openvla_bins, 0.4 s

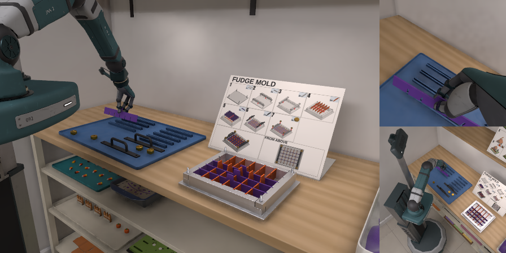R -310 -72 1349, -36 90 26, 62 2 78, 0, tips 15 41 124, 24 54 125, 6 54 125. Base. Camera 1309, 0 -95 -33

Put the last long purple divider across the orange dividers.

128 121 126 128 128 128 0 128 128 128 128 127 127 128 128 128 128 128 128
